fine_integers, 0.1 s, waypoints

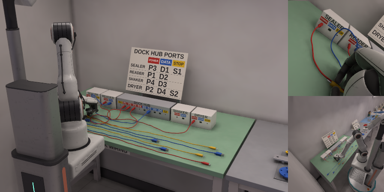R 495 194 -2, 11 -1 -99, 98 -17 11, 0, tips 25 53 154, 26 83 156, 9 62 105, -14 57 94, -30 56 84. Base. Camera -1079 -852 831, 87 36 -35, 38 -92 -1
49522,19429,-153,23363,19756,1107,0,2475,5316,15414,2579,8338,15597,851,6206,10512,-1426,5690,9395,-3007,5561,8441,0,0,0

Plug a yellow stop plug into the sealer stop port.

49449,19408,-315,23367,19809,985,0,2554,6362,14853,2763,6950,15037,850,6202,10125,-1427,5691,9008,-3007,5561,8142,10,33,1
